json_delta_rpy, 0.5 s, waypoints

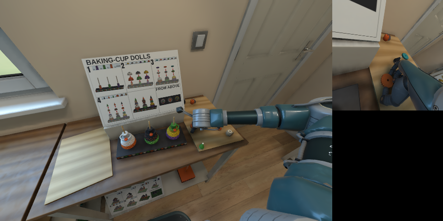R 482 -281 765, 7 7 -99, 71 -70 0, 22, tips 16 21 106, 17 73 107, 6 44 67, -10 41 60, -21 40 54. Base. Head -14 43. Camera 133 -25 1279, 71 -18 -68, -25 -97 0

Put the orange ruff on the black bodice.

{"arm": {"position": {"x": 0.2, "y": 0.8, "z": 14.4}, "grip": 0.19, "thumb": {"thumb_x": 0.1, "thumb_y": 1.9, "thumb_z": -0.4}, "index": {"index_x": 0.1, "index_y": -2.4, "index_z": -0.5}, "middle": {"middle_x": 0.0, "middle_y": 0.0, "middle_z": -0.3}, "ring": {"ring_x": -0.1, "ring_y": 0.3, "ring_z": -0.2}, "little": {"little_x": 0.3, "little_y": 0.1, "little_z": -0.2}}, "base": {"forward": 0.0, "left": -0.2, "turn_left": 0.0}}
